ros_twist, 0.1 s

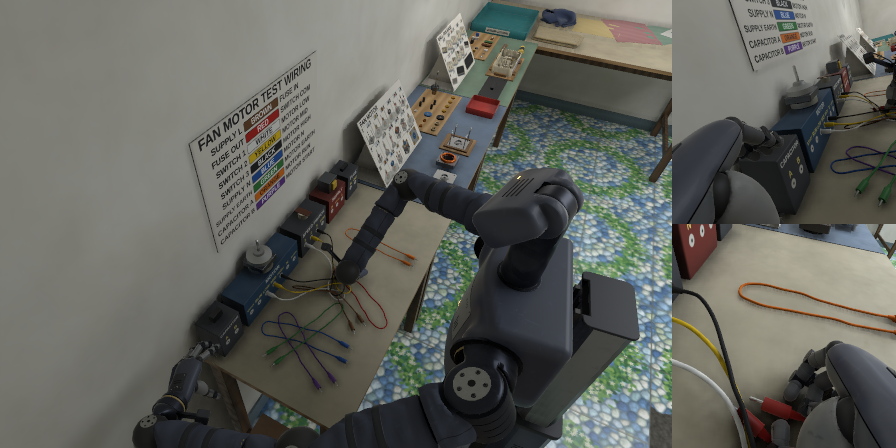R 497 -281 -3, 41 -12 -91, -34 -94 -3, 9, tips 18 30 106, 18 65 108, 7 43 74, -10 40 66, -21 39 59. L 637 244 153, -16 -58 -80, -44 76 -47, 96, tips 15 12 123, 21 -106 124, 4 -106 125, -13 -107 122, -28 -104 102. Camera 187 613 1166, 25 -66 -70, -93 -37 1

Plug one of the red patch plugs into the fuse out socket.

right_twist: {linear: {x: 0.000, y: 0.000, z: 0.000}, angular: {x: 0.00, y: 0.00, z: 0.00}}
right_gripper: {position: 0.004}
right_thumb: {thumb_x: 0.005, thumb_y: 0.020, thumb_z: 0.000}
right_index: {index_x: 0.000, index_y: -0.021, index_z: 0.000}
right_middle: {middle_x: 0.000, middle_y: 0.000, middle_z: 0.000}
right_ring: {ring_x: 0.000, ring_y: 0.000, ring_z: 0.000}
right_little: {little_x: 0.000, little_y: 0.000, little_z: 0.000}
left_twist: {linear: {x: 0.000, y: 0.000, z: 0.000}, angular: {x: 0.00, y: 0.00, z: 0.00}}
left_gripper: {position: 0.096}
left_thumb: {thumb_x: 0.000, thumb_y: 0.000, thumb_z: 0.000}
left_index: {index_x: 0.000, index_y: 0.000, index_z: 0.000}
left_middle: {middle_x: 0.000, middle_y: 0.000, middle_z: 0.000}
left_ring: {ring_x: 0.000, ring_y: 0.000, ring_z: 0.000}
left_little: {little_x: 0.000, little_y: 0.000, little_z: 0.000}
